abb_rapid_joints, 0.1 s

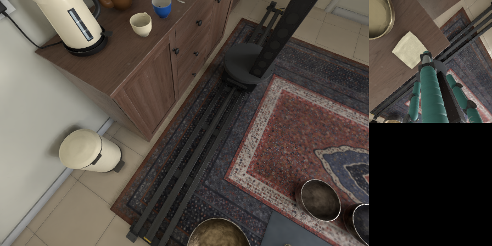R joints 29 11 9 115 -18 65 -59, 419 -266 1011, -1 0 -100, 2 -100 0, 77. Torso joints 755. Base. Camera -26 1148 1297, 19 -32 -93, -86 -52 0
MoveAbsJ [29.2,11.1,9.4,115.2,-17.9,65.3,-59.1], vmax, fine, tool0;
g_MoveTo 76.9;
Set_torso [755.0];
Set_base [0.0,0.0,0.0];

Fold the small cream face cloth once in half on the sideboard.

MoveAbsJ [27.8,11.4,11.1,117.9,-16.2,59.5,-56.6], vmax, fine, tool0;
g_MoveTo 37.0;
